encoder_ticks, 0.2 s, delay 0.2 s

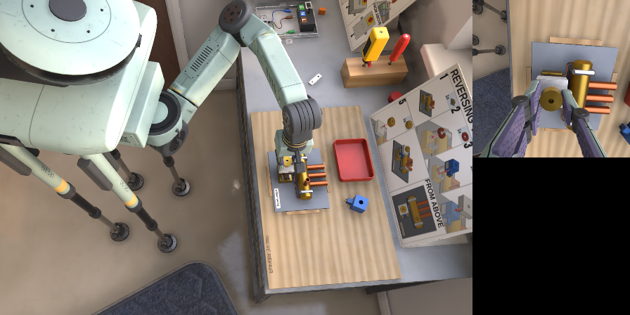R joints -65 110 65 121 59 99 8, 580 -14 105, 0 1 -100, 95 31 0, 27. Torso joints 558. Base. Camera 510 -438 1053, -7 39 -92, 98 17 0
1312,3305,2788,3427,2724,3180,2144,27,558,0,0,2048

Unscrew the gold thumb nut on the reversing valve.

1298,3333,2801,3426,2708,3153,2011,1,558,0,0,2048
